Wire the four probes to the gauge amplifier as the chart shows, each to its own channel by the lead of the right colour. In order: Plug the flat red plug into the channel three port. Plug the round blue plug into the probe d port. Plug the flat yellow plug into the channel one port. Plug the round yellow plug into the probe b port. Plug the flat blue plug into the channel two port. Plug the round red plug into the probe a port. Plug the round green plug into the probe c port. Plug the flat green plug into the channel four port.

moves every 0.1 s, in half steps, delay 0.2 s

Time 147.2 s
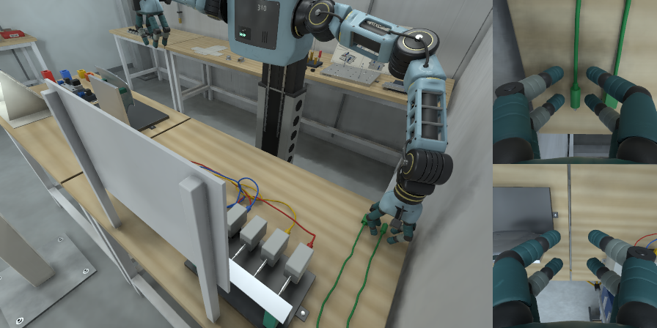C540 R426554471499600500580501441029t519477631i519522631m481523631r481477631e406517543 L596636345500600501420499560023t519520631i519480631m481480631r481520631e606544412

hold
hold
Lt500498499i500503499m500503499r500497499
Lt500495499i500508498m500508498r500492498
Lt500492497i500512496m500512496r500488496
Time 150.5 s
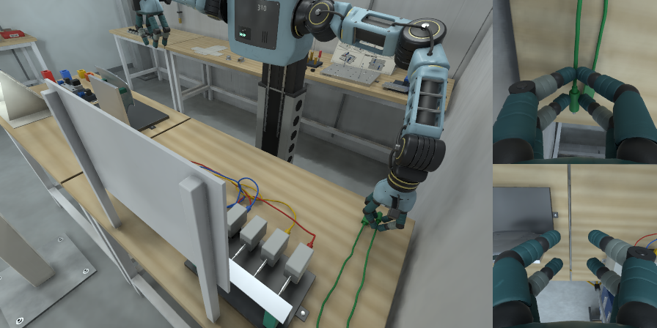C540 R426554471499600500580501441029t519477631i519522631m481523631r481477631e406517543 L587625348500600501410500543000t519508630i519494629m481488631r481512631e609537413

L460472515499462501500
L461476514500458500500
L465480512500456500500
L467484511500456500500
L468486509500456500500
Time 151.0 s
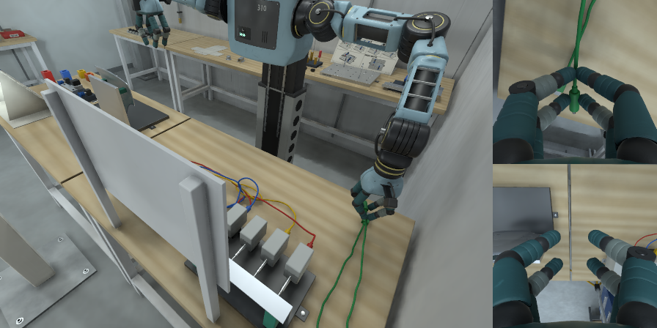C540 R426554471499600500580501441029t519477631i519522631m481523631r481477631e406517543 L580620350500600501402500517000t519508629i519494629m481488631r481512631e610535414

L468488509500456500500
L468490509501454501500
L469490510500454500500
L468490512499456501500
L468490512499456501500
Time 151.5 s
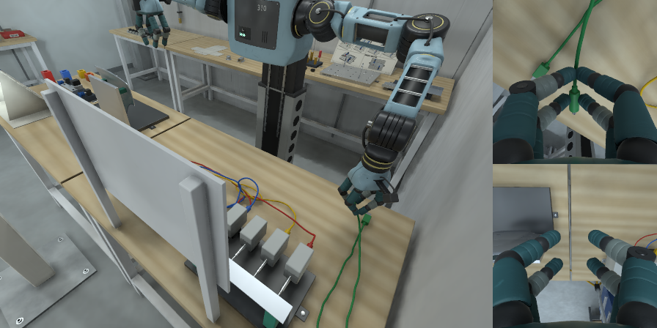C540 R426554471499600500580501441029t519477631i519522631m481523631r481477631e406517543 L573618352499600501401500483000t519508629i519494629m481488631r481512631e609536414

L468490512500456500500
L467490511500456500500
L468488509500456500500
L466488508500454500500
L468490509500454500500
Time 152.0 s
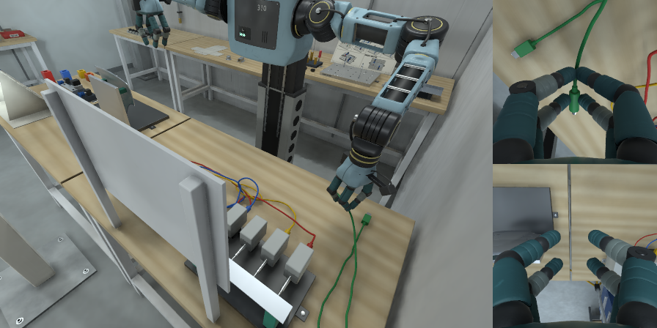C540 R426554471499600500580501441029t519477631i519522631m481523631r481477631e406517543 L565616353499600500414499449000t519508629i519494629m481488631r481512631e609537413

L468490509500454500500
L466490508500456500500
L466492508500456500500
L465494506500456500500
L465496506500456500500
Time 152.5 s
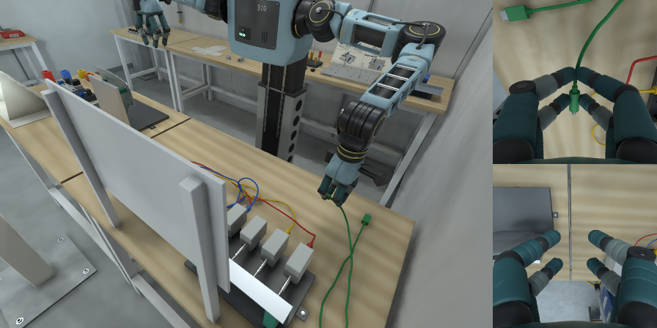C540 R426554471499600500580501441029t519477631i519522631m481523631r481477631e406517543 L558614355499600500436499423000t519508629i519494629m481488631r481512631e607539411

L465498506500456500500
L466498505500456500500
L466498505499454501500e484512488
L468498503499454501500
L468498503500456500500
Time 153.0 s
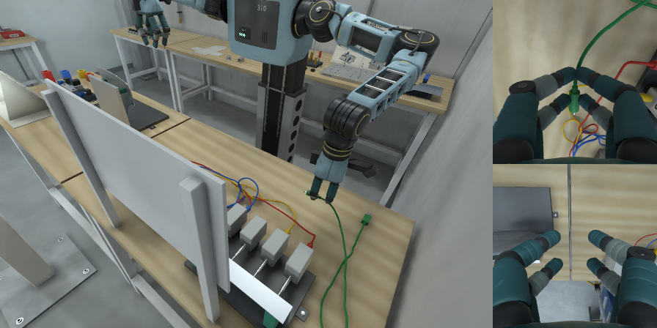C540 R426554471499600500580501441029t519477631i519522631m481523631r481477631e406517543 L551614355499600500462499407000t519508629i519494629m481488631r481512631e604543409

L466500505500456500500
L466500505500456500500
L466500505500456500500
L468498503500456500500
L466500505500456500500
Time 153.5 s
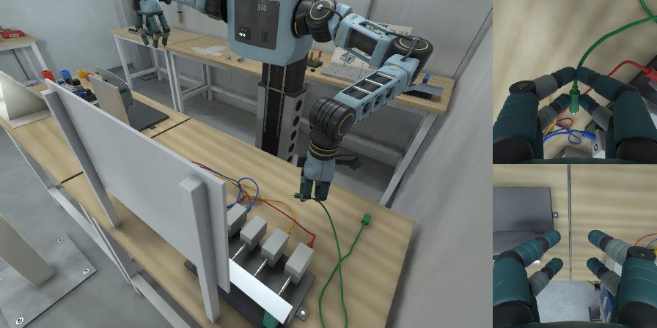C540 R425554471499600500580501441029t519477631i519522631m481523631r481477631e406517543 L544614356500600500496500400000t519508629i519494629m481488631r481512631e600546407

L468500506500454500500
L466500505500454500500
L466498502497456500500
L466500502497456500500
L469502502500456500500
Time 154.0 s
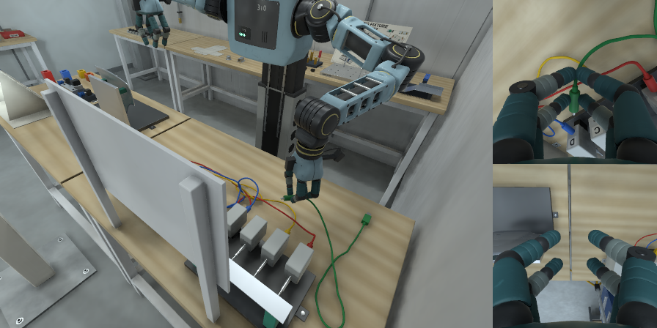C540 R425554471499600500580501441029t519477631i519522631m481523631r481477631e406517544 L536614356500600499532499405000t519508629i519494629m481488631r481511631e595550405

L469506502500454500500
L469510499500456500500
L470516498500456500500
L474522496500456500500
L477526493500456500500
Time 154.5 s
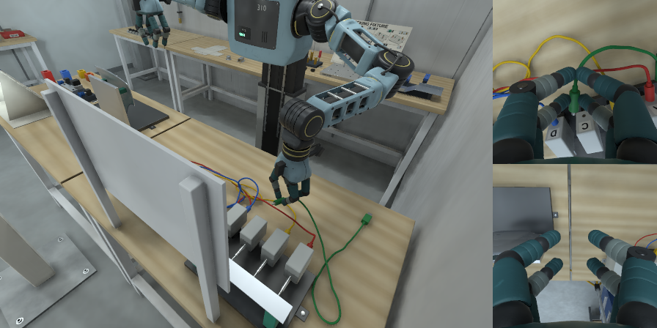C540 R425554471499600500580501441029t519477631i519522631m481523631r481477631e406517544 L530616356501600499559499420000t519508629i519494629m481488631r481511631e590554403

L478528491500460500500
L480528490500466500500
L482526487499476499500
L484524488
L487516491
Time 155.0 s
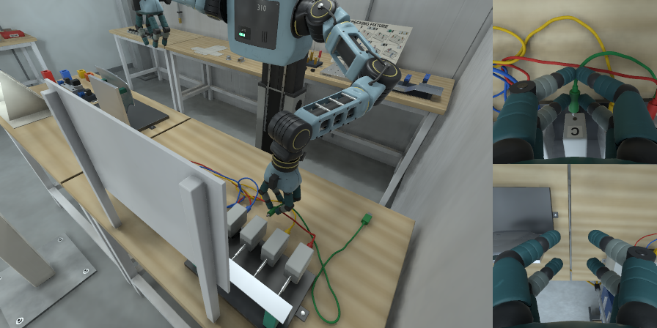C540 R425554471499600500580501441029t519477631i519522631m481523631r481477631e406517544 L525623354501600500579499439000t519508629i519494629m481488631r481511631e583559402

L494508495500498500500
hold
hold
L500498503
hold
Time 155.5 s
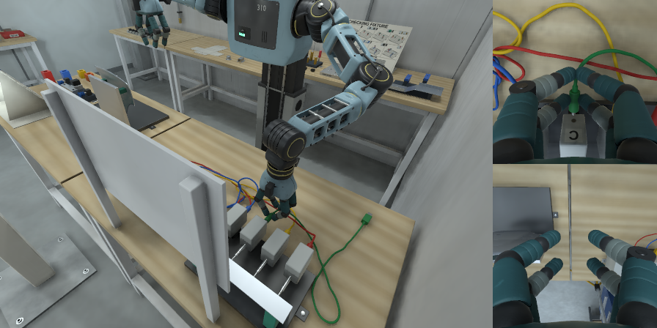C540 R425554471499600500580501441029t519477631i519522631m481523631r481477631e406517544 L524625352501600500581499441000t519508629i519494629m481488631r481511631e580560402

L499498501
L497500497
L495500493500498500500
L495498493
L495498493
L494498495
L496498496
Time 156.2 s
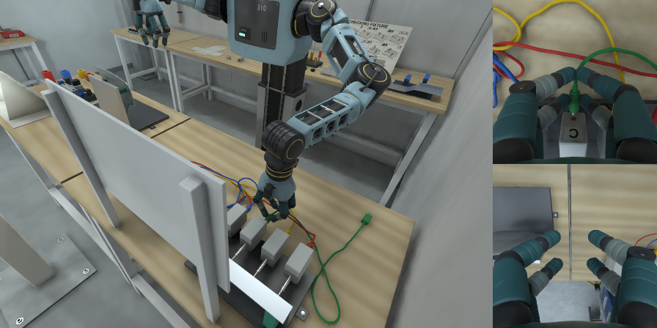C540 R425554471499600500580501441029t519477631i519522631m481523631r481477631e406517544 L523625351501600501581499442000t519508629i519494629m481488631r481511631e578560401

L496498496
L496498496
hold
L497498497
L497498497
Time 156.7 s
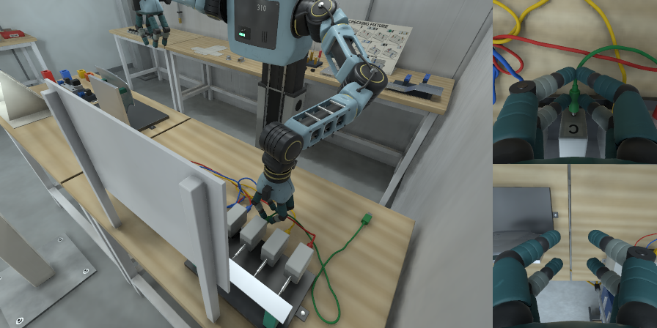C540 R425554471499600500580501441029t519477631i519522631m481523631r481477631e406517544 L522625350501600501581499442000t519508629i519494629m481488631r481511631e576561401

L496500496
L498500496i500503499
Lt500497499i500504499m500504498r500495498
Lt500496499i500505498m500506497r500494497
Lt500503501i500497501m500498501r500502501
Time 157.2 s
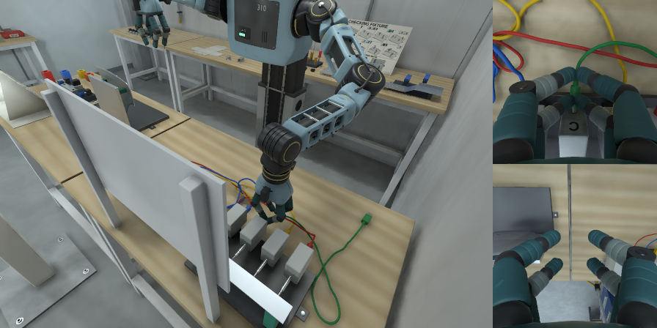C540 R425554471499600500580501441029t519477631i519522631m481523631r481477631e406517544 L521625348502600501581499442000t519508629i519494629m481493629r481506629e575561401

Lt500498500i500504499m500505499r500495499
Lt500494497i500510495m500511495r500489495
Lt500492496i500513494m500513494r500486494
Lt500502501i500496502m500497501r500503501
hold
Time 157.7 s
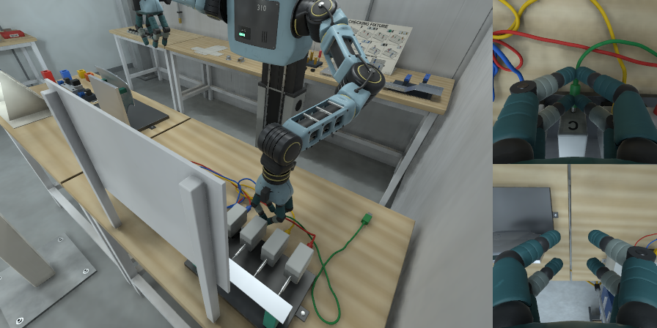C540 R425554471499600500580501441029t519477631i519522631m481523631r481477631e406517544 L521625348501600500581499442000t519507630i519495629m481493630r481506630e575561401

L499498501
L497498500m500499501r500502501
Lr500502501
L499496499
hold
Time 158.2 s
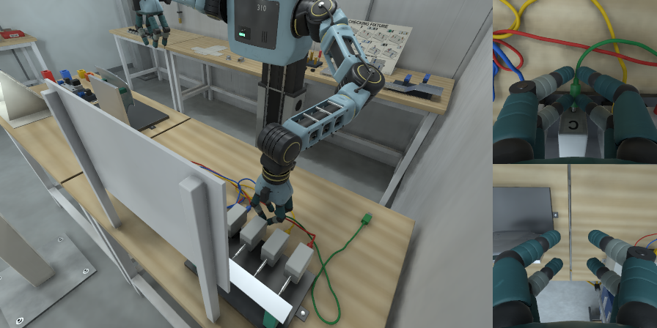C540 R425554471499600500580501441029t519477631i519522631m481523631r481477631e406517544 L521625348501600501582499442002t519509631i519491631m481491631r481509631e575561401

L500496500
L500496500
hold
hold
hold
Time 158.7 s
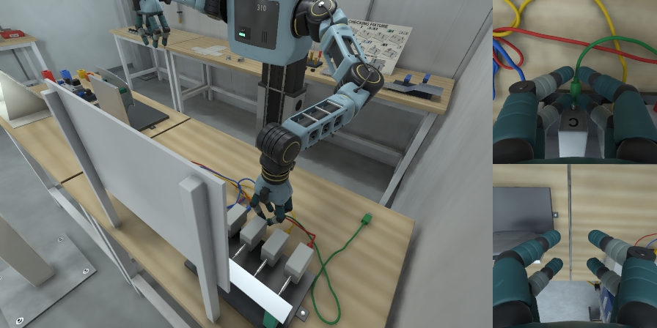C540 R425554471499600500580501441029t519477631i519522631m481523631r481477631e406517544 L520624348501600501582499442002t519509631i519491631m481491631r481510631e574561400

L500500503495500503500t500510500i500490500m500490500r500509500
L502502504492502506500m500488500
L503504505486504509500t500508500m500490500
L505506507485504511500m500496500
L506508508484504512500
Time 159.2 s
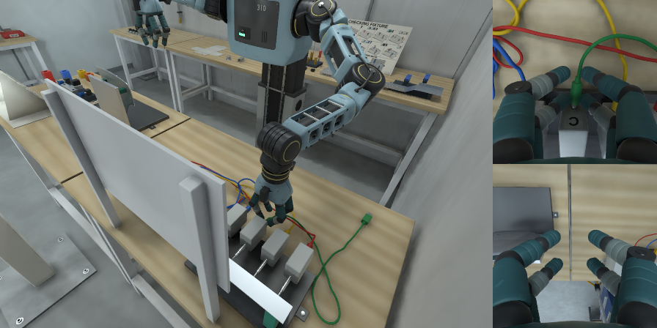C540 R425554471499600500580501441029t519477631i519522631m481523631r481477631e406517544 L520625348499600497581499442017t519517631i519484631m481483631r481516631e577561401

L508508509484504512500m500501500
L509510508485502511500
L508510509488504511500
L506510508489502509500
L505506507492502506500
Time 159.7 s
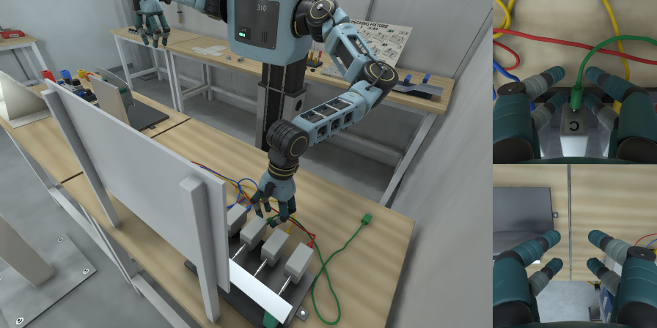C540 R425554471499600500580501441029t519477631i519522631m481523631r481477631e406517544 L521627349491599486580499440021t519519631i519481631m481481631r481519631e586560404

L503504505
L502502504
hold
hold
hold
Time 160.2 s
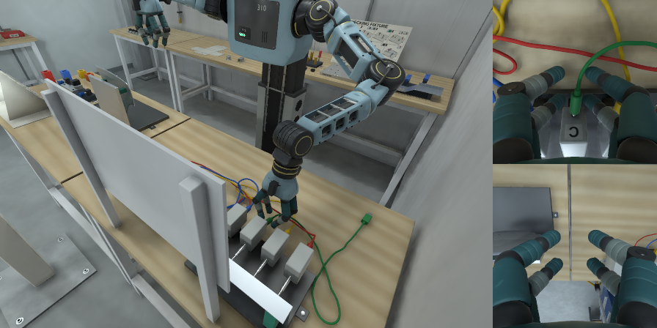C540 R425554471499600500580501441029t519477631i519522631m481523631r481477631e406517544 L522628349487597482579499439021t519519631i519481631m481481631r481519631e589559405

L503498503504504498500
L506496502507506495500
L506494502508508494500
L506494502509508492500
L504496501508506494500
L504496501507504495500
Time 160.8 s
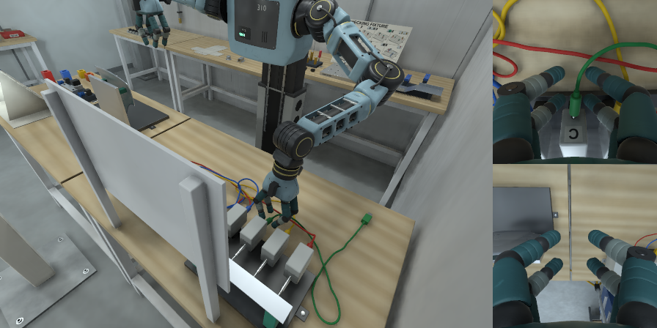C540 R425554471499600500580501441029t519477631i519522631m481523631r481477631e406517544 L523628350490599487576499435021t519519631i519481631m481481631r481519631e587559404

hold
hold
hold
Lt500496500i500505500m500505500r500494500
hold
Lt500496500m500505500
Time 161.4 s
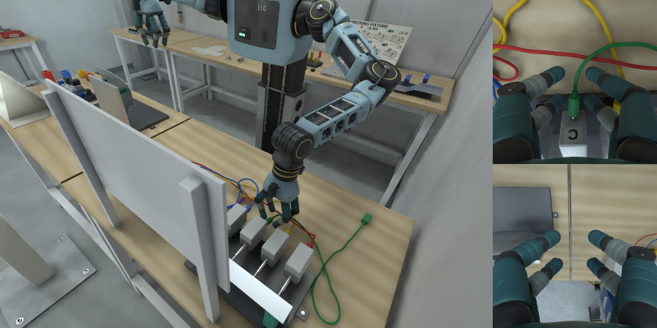C540 R425554471499600500580501441029t519477631i519522631m481523631r481477631e406517544 L524628350492599490575500434021t519519631i519481631m481481631r481519631e586560404

Lt500495500i500505500m500505500r500494500
Li500505500m500505500
Lt500495500m500501499r500499499
Lt500497499i500505498m500508497r500493497
Lt500491496i500513494m500517493r500483493
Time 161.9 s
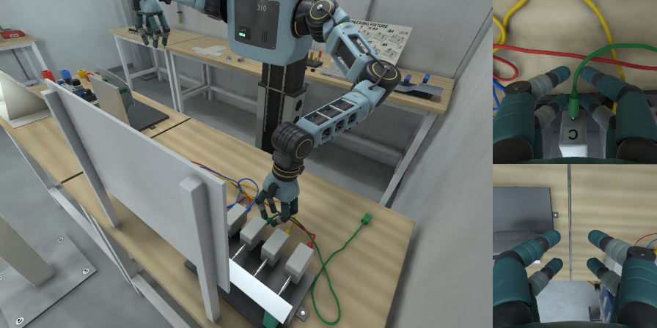C540 R425554471499600500580501441029t519477631i519522631m481523631r481477631e406517544 L524628350492599490575500434007t519512631i519489631m481486632r481513632e586560404

Lt500487493i500520489m500526488r500475488
Lt500486493i500521488m500527486r500473486
Lt500486493i500521488m500528485r500473485
Li500521488r500472485
hold
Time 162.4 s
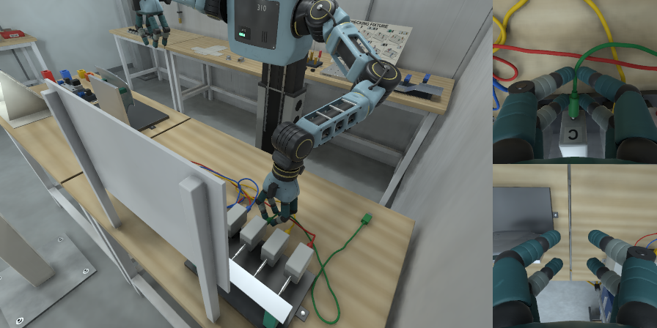C540 R425554471499600500580501441029t519477631i519522631m481523631r481477631e406517544 L524628350492599490575500434000t519509630i519493629m481487631r481511631e586560404

hold
L500496503503498497500
L497494503507496495500r500473485
L497494503508494494500
L496494502509492492500
L495492503509490492500
L496492502509490492500
L496492502508492494500
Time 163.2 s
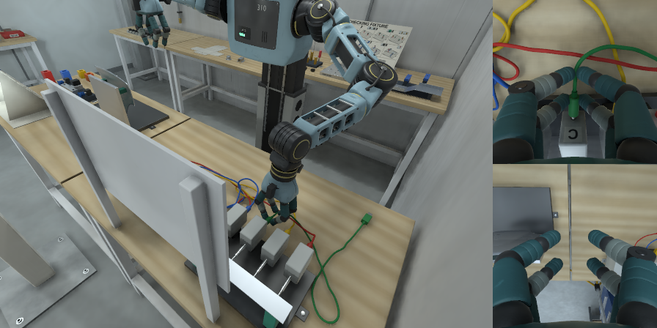C540 R425554471499600500580501441029t519477631i519522631m481523631r481477631e406517544 L523627350497600495578500438000t519509630i519493629m481487631r481511631e582560402

L496494502507494495500
L494494500505496497500
L496496499503496497500
hold
L497498497
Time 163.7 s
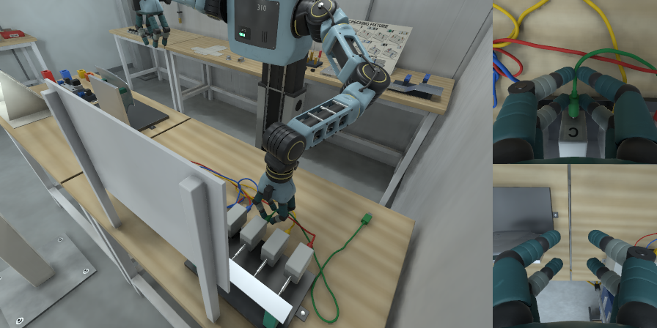C540 R426554471499600500580501441029t519477631i519522631m481523631r481477631e406517544 L522626350500600501581500441000t519509630i519493629m481487631r481511631e578561401

hold
L497500497
hold
hold
hold
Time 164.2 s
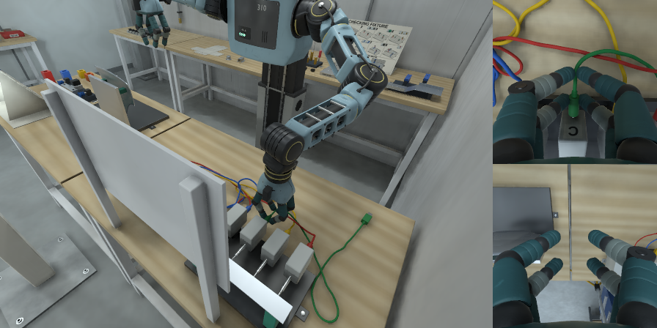C540 R426554471499600500580501441029t519477631i519522631m481523631r481477631e406517543 L522626350501600501581500442000t519509630i519493629m481487631r481511631e577561401

L498498496
L497498495
L495498493
L493498493
L493500493
L492500491
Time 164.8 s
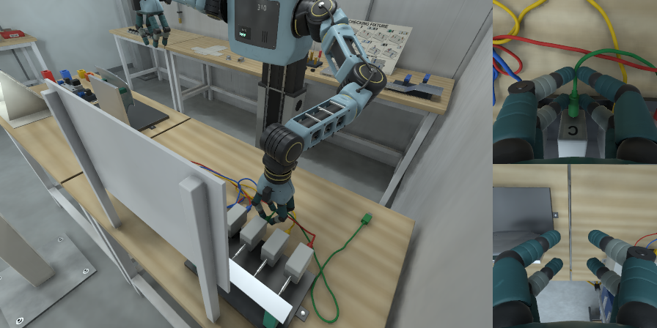C540 R426554472499600500580501441029t519477631i519522631m481523631r481477631e406517543 L522626349501600501581500442000t519509630i519493629m481487631r481511631e576561401

L492500491
L492498491
L494498492
L494498492
hold
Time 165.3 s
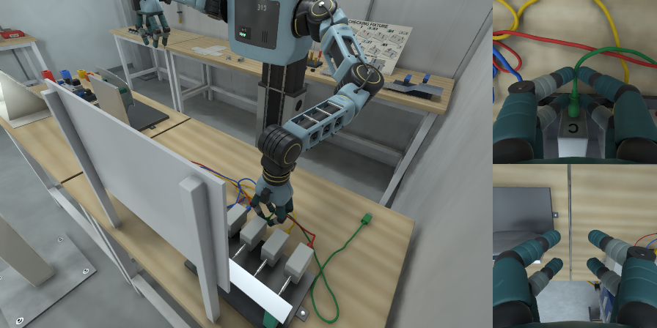C540 R426554472499600500580501441029t519477631i519522631m481523631r481477631e406517543 L521626349501600501581500442000t519509630i519493629m481487631r481511631e574561401

L491500492
hold
hold
hold
L494500495
L497500497
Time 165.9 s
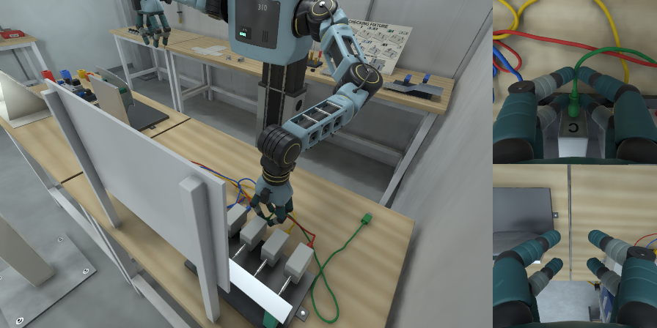C540 R426554472499600500580501441029t519477631i519522631m481523631r481477631e406517543 L521626348501600501581499442000t519509630i519493629m481488631r481511631e573561401

L499498499m500527486
L500498503
L500498503
L502498504
hold
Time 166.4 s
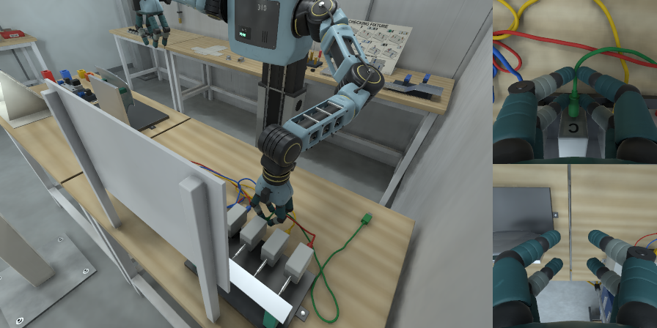C540 R425554471499600500580501440029t519477631i519522631m481523631r481477631e406517543 L521626349501600501581500442000t519509630i519493629m481488631r481511631e575561401

L502498504
Li500520489
L502498504
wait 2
L500498503t500489494i500518490m500524487r500476487
L499500501t500498498i500506496m500512494r500489494
Lt500508501i500492501m500497499r500504499
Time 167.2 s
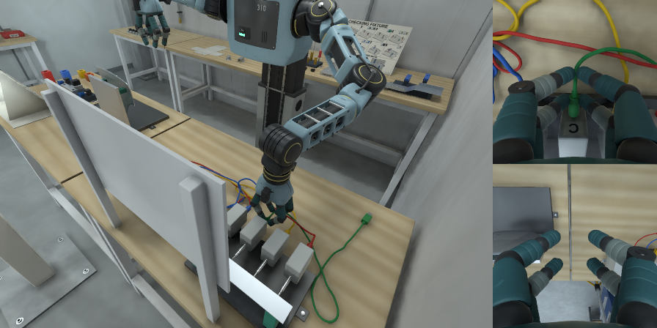C540 R425554471499600500580501441029t519477631i519522631m481523631r481477631e406517544 L521626349501600500581500442000t519509630i519493629m481487631r481511631e576561401

L500498503t500511502i500486502m500492500r500509500
L501492501t500512502i500485502m500491500r500510500
L503484503t500507500i500490501
L506472508t500502500i500496501m500497500r500503500
L508464512
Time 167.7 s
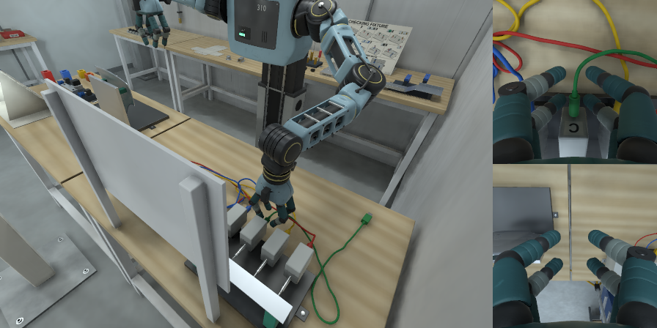C540 R425554471499600500580501441029t519477631i519522631m481523631r481477631e406517544 L521624349501600500581500442027t519522631i519479631m481479631r481521631e576561401

L509470511
L505482507i500501500
hold
hold
hold
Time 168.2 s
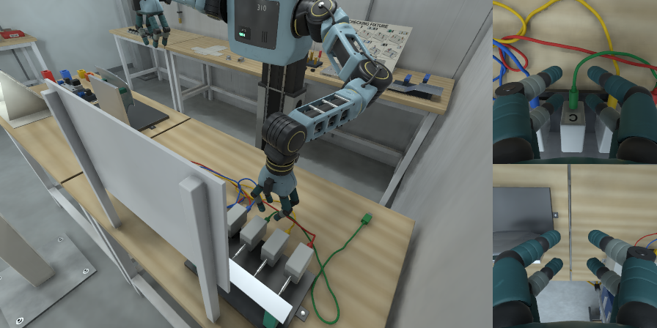C540 R425554471499600500580501441029t519477631i519522631m481523631r481477631e406517544 L522620350501600500581500442026t519521631i519479631m481479631r481521631e579559401

L509492505500508500500
L517484507500518500500
L525478508500530500500
L529478507499538501500
L529476507499544501500
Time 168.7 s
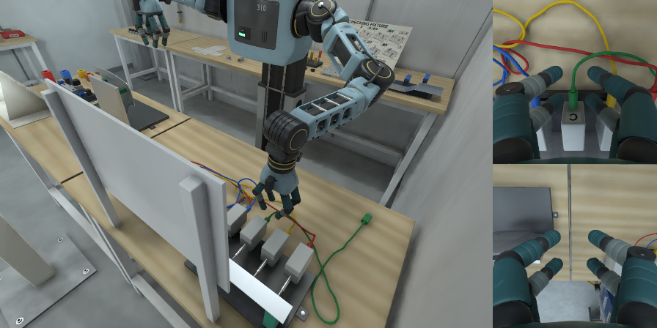C540 R425554471499600500580501441029t519477631i519522631m481523631r481477631e406517544 L525618351501600500576500435026t519521631i519479631m481479631r481521631e581558401

L530476508499544501500
L532476507499546499500
L533480508499546499500
L534486506500546500500
L536490505500546500500
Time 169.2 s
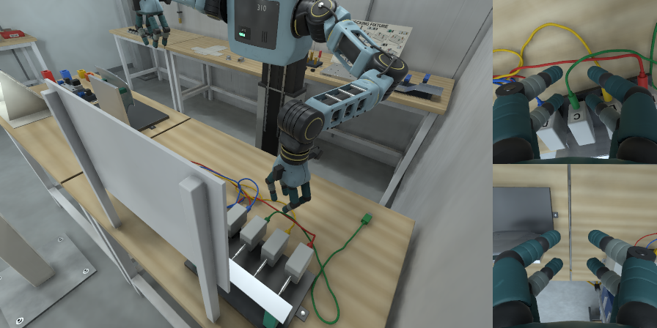C540 R425554471499600500580501441029t519477631i519522631m481523631r481477631e406517544 L531613352500600499550499413026t519521631i519479631m481479631r481521631e588554402

L536494505500546500500
L537494503500546500500
L536496505500544500500
L536496505501544499500
L536498505501544499500
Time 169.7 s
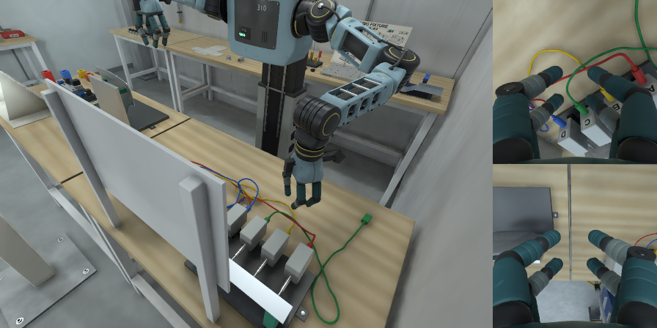C540 R425554471499600500580501441029t519477631i519522631m481523631r481477631e406517544 L539612352499600499514499401026t519521631i519479631m481479631r481521631e595550405

L536498505500546500500
L537498503500546500500
L537498506500546500500
L536498505500546500500
L536496505500546500500
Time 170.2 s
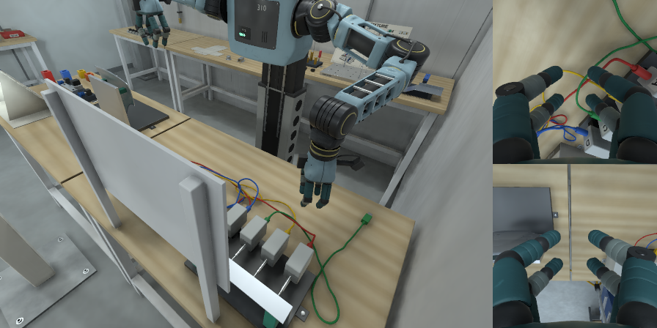C540 R426554471499600500580501441029t519477631i519522631m481523631r481477631e406517544 L546612352499600499483499401026t519521631i519479631m481479631r481521631e600546407

L536496505500546500500
L537498503500544500500
L537498503500544500500
L536498505500546500500
L534498506500546500500
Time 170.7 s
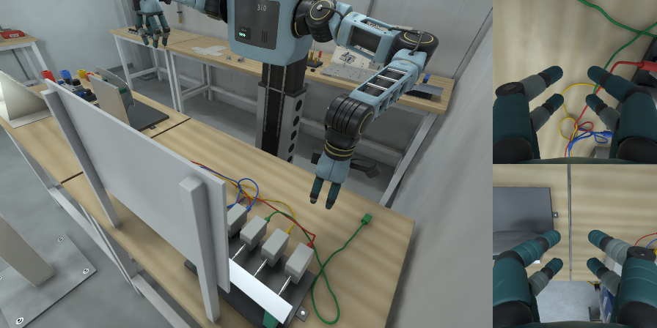C540 R426554471499600500580501441029t519477631i519522631m481523631r481477631e406517543 L554612353499600499451499413026t519521631i519479631m481479631r481521631e604542409

L533498505500546500500
L533500502500544500500
L533502502500544500500
L531504501500546500500
L530506500499546499500
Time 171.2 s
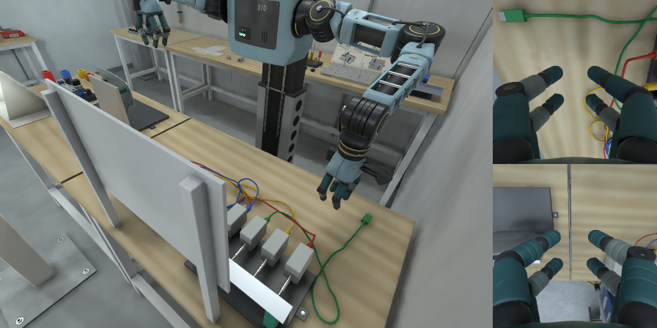C540 R426554471499600500580501441029t519477631i519522631m481523631r481477631e406517543 L561612353499600500424499435026t519521631i519479631m481479631r481521631e607538412

L528508501499546499500
L527508500500546500500
L528508501500546500500
L527508500500544500500
L528510498500544500500
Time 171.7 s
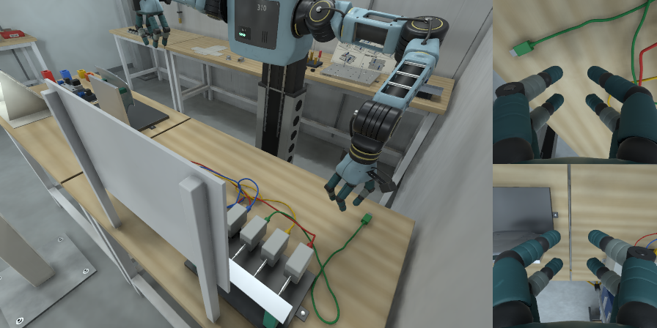C540 R426554471499600500580501441029t519477631i519522631m481523631r481477631e406517543 L567614352499600500406499465026t519521631i519479631m481479631r481521631e609536413

L528510498500546500500
L527508500500546500500
L528508501500546500500
L528508501499546499500
L530510502499546499500
